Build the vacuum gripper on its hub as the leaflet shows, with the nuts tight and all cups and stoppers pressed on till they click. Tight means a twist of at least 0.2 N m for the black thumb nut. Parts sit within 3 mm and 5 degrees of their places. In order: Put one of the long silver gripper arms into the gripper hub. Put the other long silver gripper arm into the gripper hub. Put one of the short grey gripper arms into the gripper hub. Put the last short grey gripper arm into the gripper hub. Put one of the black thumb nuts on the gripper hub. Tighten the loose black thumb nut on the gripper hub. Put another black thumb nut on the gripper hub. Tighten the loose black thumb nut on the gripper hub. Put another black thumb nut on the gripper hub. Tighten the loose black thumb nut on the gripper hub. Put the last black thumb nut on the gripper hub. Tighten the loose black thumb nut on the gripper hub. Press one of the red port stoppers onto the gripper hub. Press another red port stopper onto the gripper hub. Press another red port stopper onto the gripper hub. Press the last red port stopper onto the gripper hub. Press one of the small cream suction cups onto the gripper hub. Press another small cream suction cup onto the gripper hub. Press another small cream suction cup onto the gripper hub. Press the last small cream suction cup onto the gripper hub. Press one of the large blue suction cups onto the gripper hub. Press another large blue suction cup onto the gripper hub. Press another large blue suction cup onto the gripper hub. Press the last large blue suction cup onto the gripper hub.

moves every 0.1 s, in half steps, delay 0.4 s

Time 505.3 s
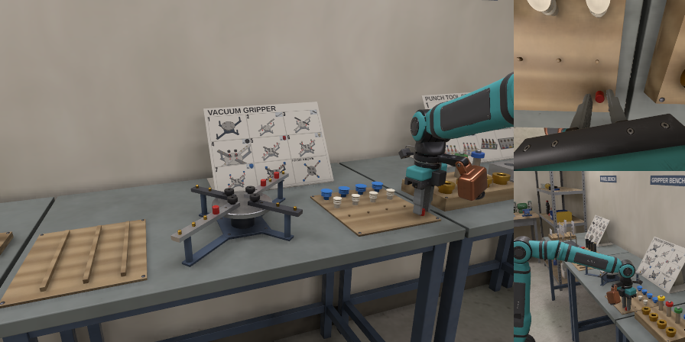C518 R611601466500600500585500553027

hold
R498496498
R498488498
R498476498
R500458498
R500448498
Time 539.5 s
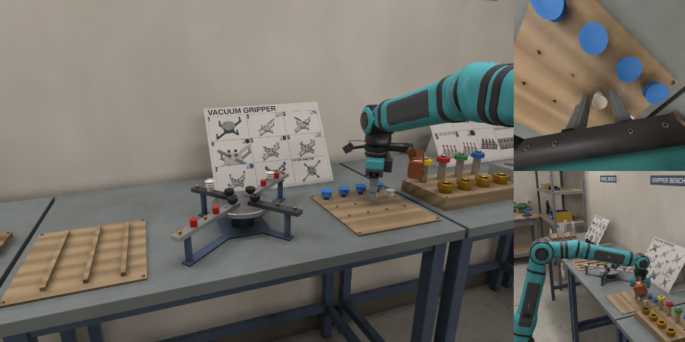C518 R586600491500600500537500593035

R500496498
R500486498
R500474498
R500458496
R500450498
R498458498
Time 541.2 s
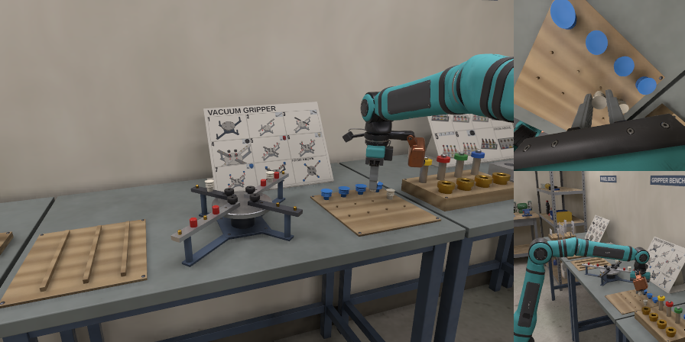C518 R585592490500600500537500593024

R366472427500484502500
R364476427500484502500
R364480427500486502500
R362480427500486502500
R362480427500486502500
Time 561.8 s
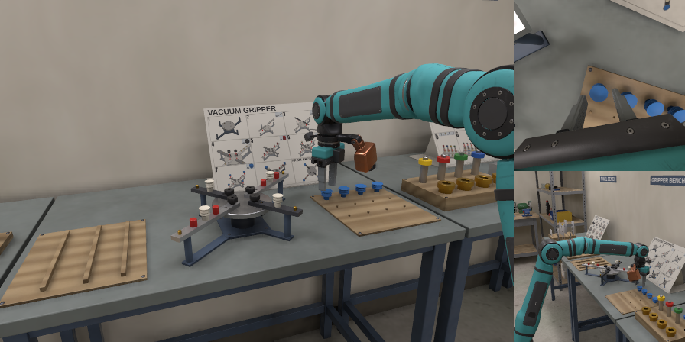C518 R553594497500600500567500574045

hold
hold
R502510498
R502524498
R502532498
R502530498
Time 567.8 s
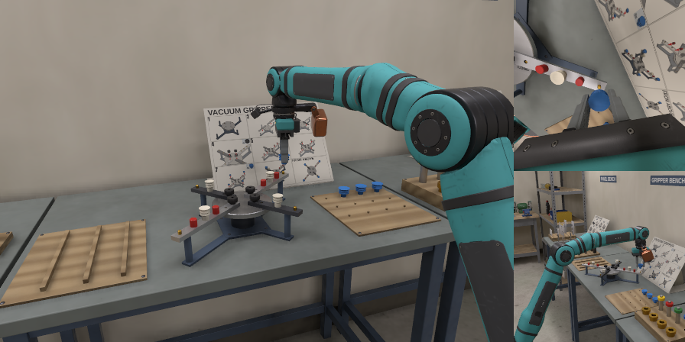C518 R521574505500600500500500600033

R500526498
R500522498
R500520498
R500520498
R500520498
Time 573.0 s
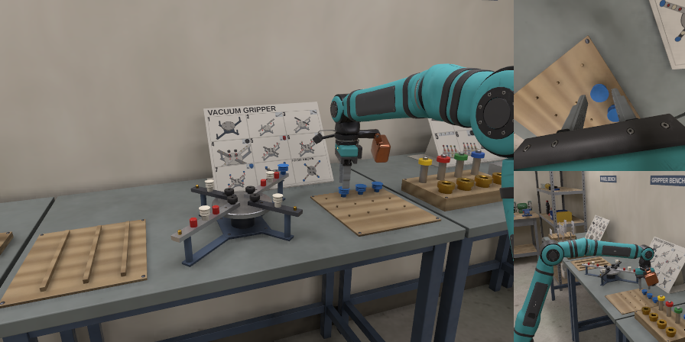C518 R567594502500600500506500600045

R498508498
hold
hold
R500498498500500500460
R500496498500500500460
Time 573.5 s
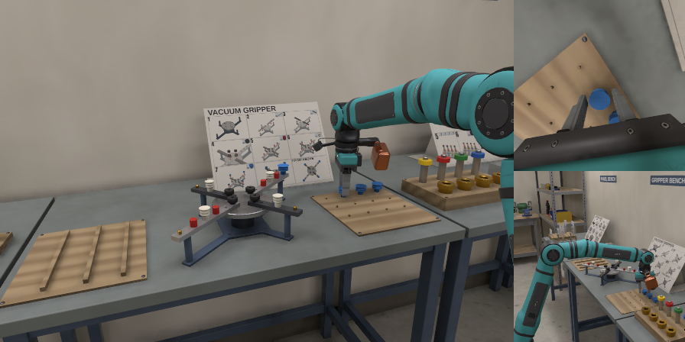C518 R567600502500600500507500600045

R500496498500500500460
hold
R500496498
R500486498
R500474498
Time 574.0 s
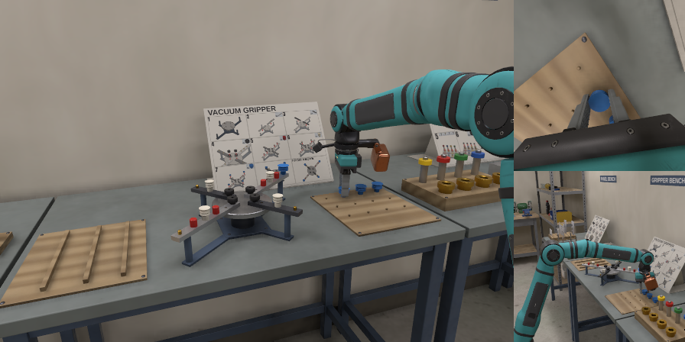C518 R567600502500600500507500600032

R500458498
R500450498
R500458498
hold
hold
hold
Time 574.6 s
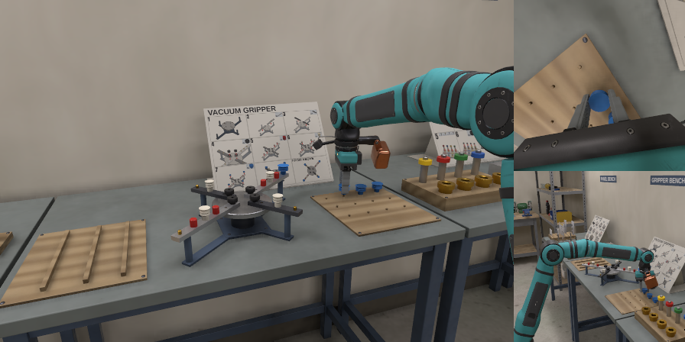C518 R567597502500600500507500600032

hold
R498482498500498500500
R494464496
R482442495500494500500
R466424492500492500500
R437418486500492500500
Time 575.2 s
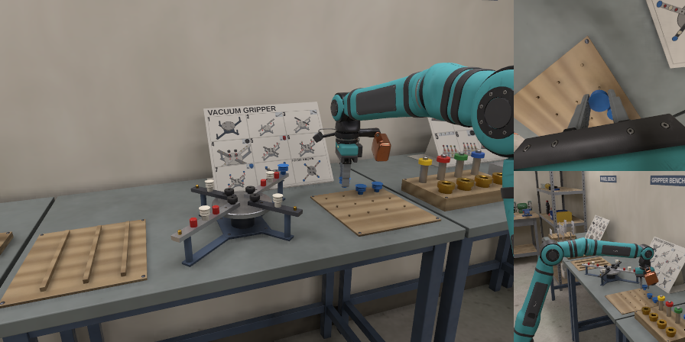C518 R567593502500600500507500600032

R405418480500492500500
R379432474500492500500
R362448471500490500500
R354468471500490502500
R350480468500490502500
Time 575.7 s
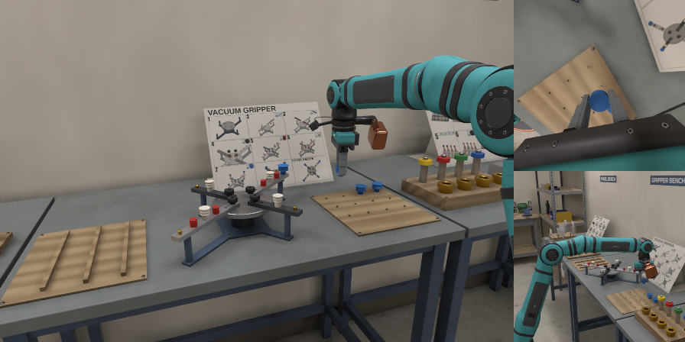C518 R562582501500600500503500600032

R350490468500492502500
R348494468500492502500
R348498468500492502500
R348498468500490502500
R348500470500490500500
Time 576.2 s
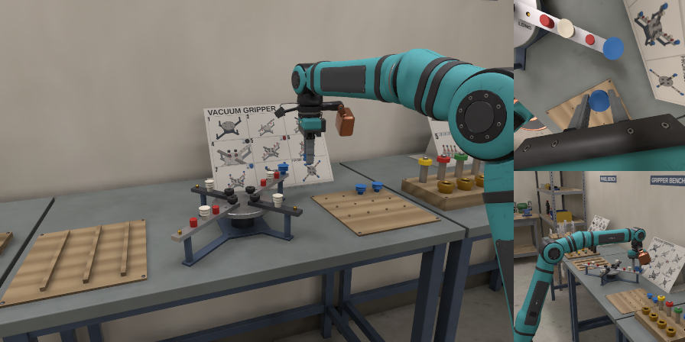C518 R538572496501600500498500600032

R350498470500490500500
R350498470500492502500
R350498468498492502500
R354498469500492502500
R360500471500492502500
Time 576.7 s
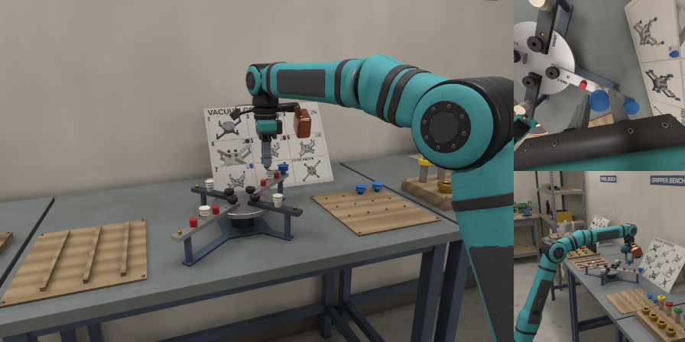C518 R507571489500600500491500600032

R377502474500492502500
R397502477500492502500
R429508483
R457512489500496500500
R480510495
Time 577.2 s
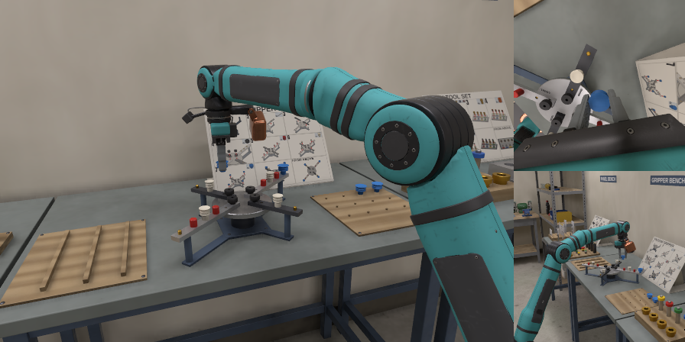C518 R473572482501600500485500599032

hold
hold
hold
hold
hold
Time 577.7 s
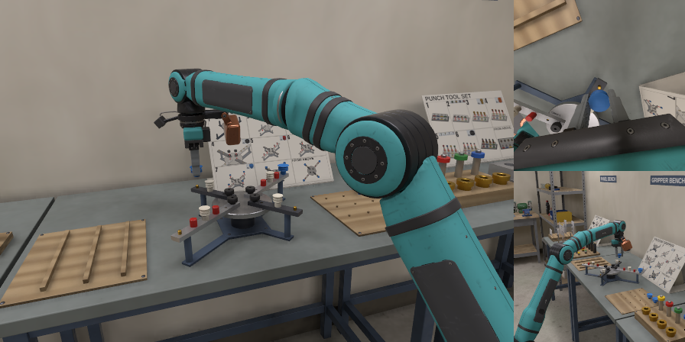C518 R458574479500600500481500598032

hold
R506496500
hold
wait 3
R504508498502500500500
R504520498504498500500
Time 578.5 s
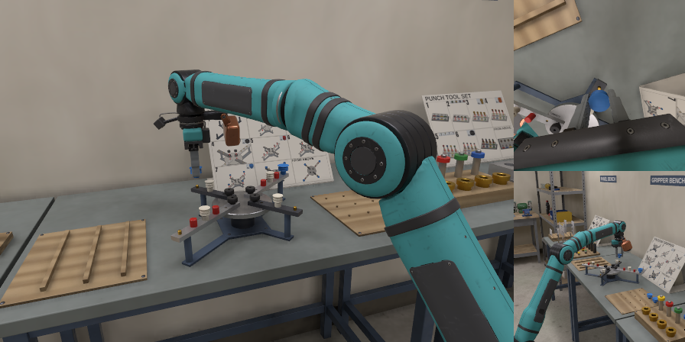C518 R458574479500600500481500598032

R504526498
R502526498504500500500
R502524498
R502520498
R502520498
R502518500
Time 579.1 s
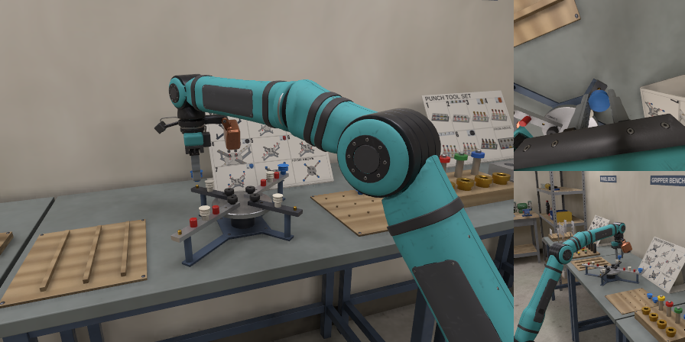C518 R458578479500600502480498598032

R504520500
hold
hold
R504504498
hold
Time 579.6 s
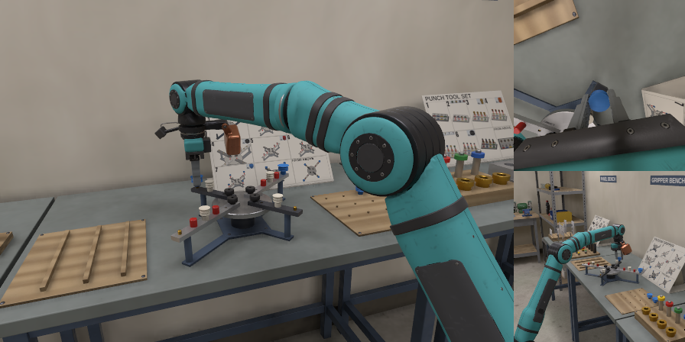C518 R458580479500600503481497598032

hold
R504500498
R504496498
R504494498
hold
hold
R504494498500500500514
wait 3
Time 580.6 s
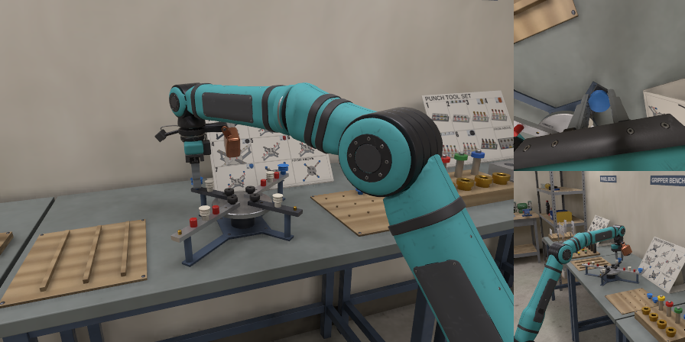C518 R458582479501600502481498598032

R502494500
R502482500
R504462500
R506436498
R516416501500502500500
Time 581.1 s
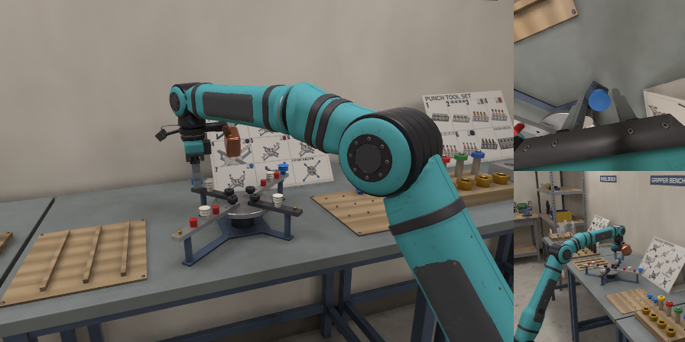C518 R458582479501600502481498598046

R552416509500508500500
R595426518500512500500
R633446525500516500500
R653462528500516502500
R658478530500518500500
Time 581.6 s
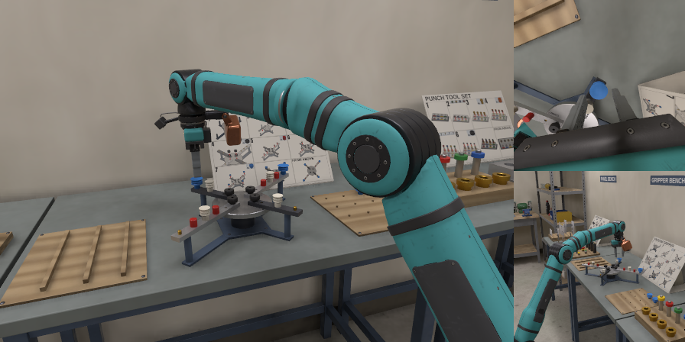C518 R459572479501600502481498598046

R662488530500518500500
R662494530500518500500
R665496529498516500500
R664496531498516500500
R662496530500518498500
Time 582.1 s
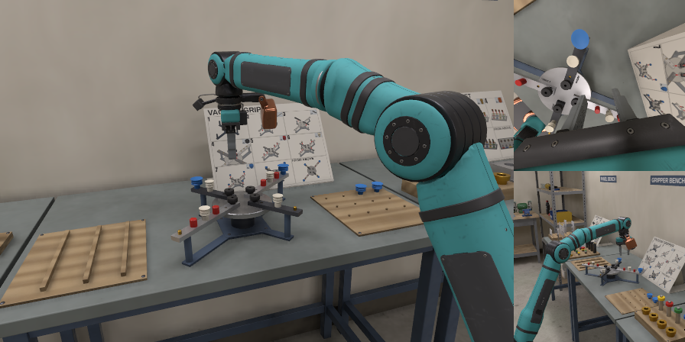C518 R486563485500600502492498600046

R662498530500518498500
R662498530500518498500
R662498530500518500500
R662500530500518500500
R661506528500516500500
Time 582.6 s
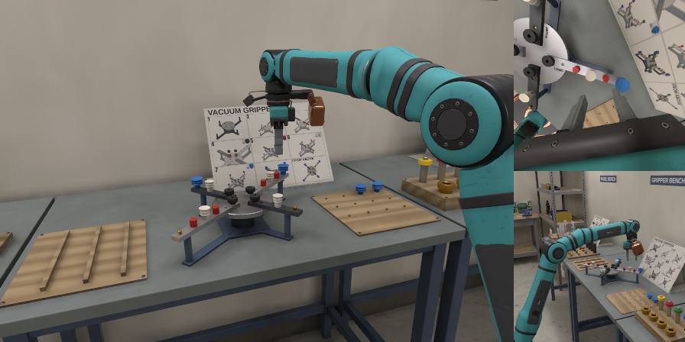C518 R519563493500600501505499600046

R659516528500516498500
R652536530500516498500
R643558527500518498500
R621586524500518500500
R597604518500518500500
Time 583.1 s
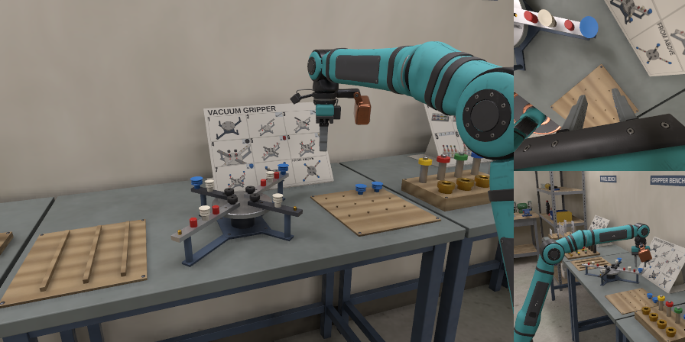C518 R552564500500600501517500599046

R563610510500516500500
R538602504500514498500
R518580501500512498500
R508556499
R502532498
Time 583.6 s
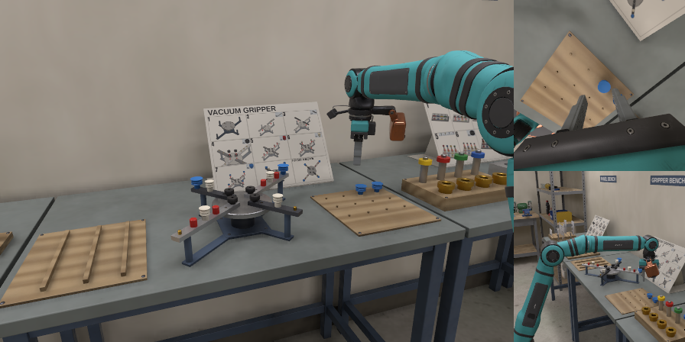C518 R578579505499600500529500596046

R498514498500502500500
hold
R498498498
hold
hold
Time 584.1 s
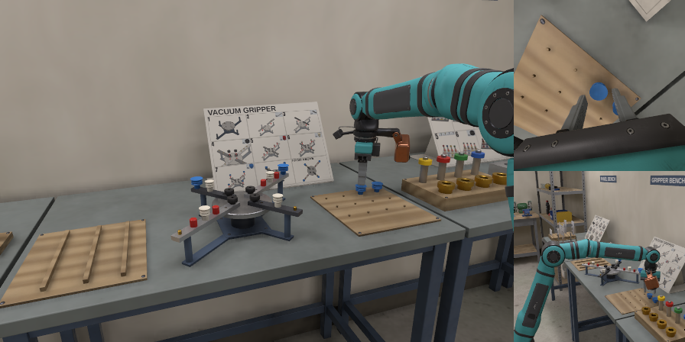C518 R582593506500600500535500594046

hold
hold
R496496496
hold
hold
R496498498
R498498498
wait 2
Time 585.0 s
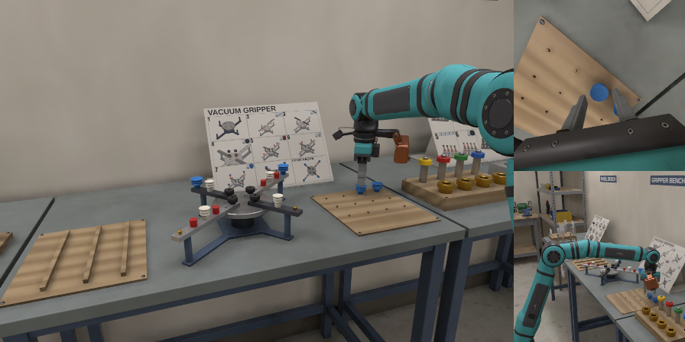C518 R581593506500600500535500594046

R500510498
R498522498
R498532500
R498530500
R500522498
R500514498
R500506498
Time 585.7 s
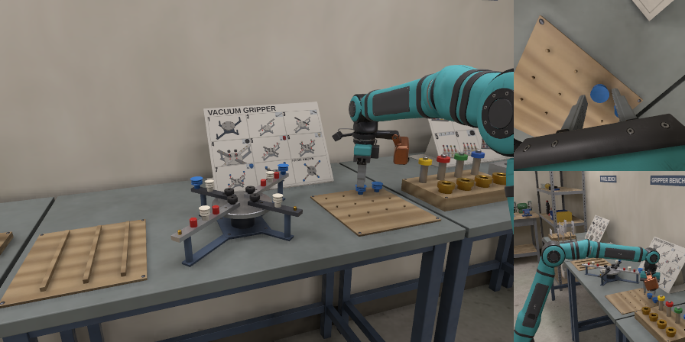C518 R581595506500600500535500594046

R498502498
hold
R498498498502500498460
R500496498502500498460
R500496498500500500460
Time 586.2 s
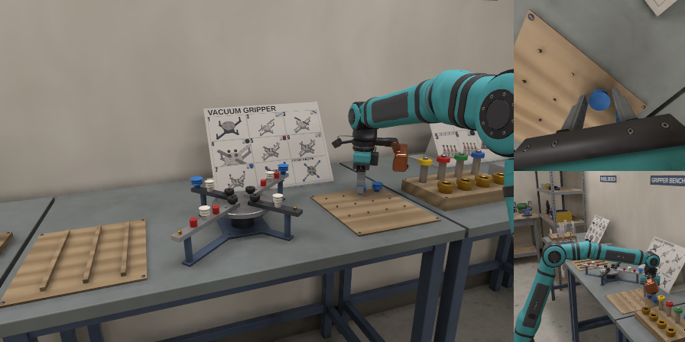C518 R581600506500600500535500594046

R500496498500500500490
R500492498500500500490
R498482498500500500490
R498466498
R498450498
